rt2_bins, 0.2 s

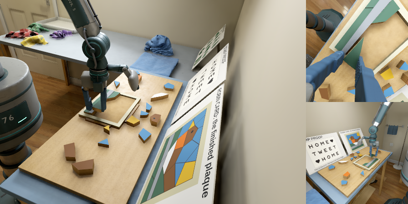R 413 228 72, 0 0 -100, 78 62 0, 36. Camera 887 -199 554, -41 71 -58, 83 55 9

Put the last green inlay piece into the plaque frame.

0 126 130 124 127 128 132 163
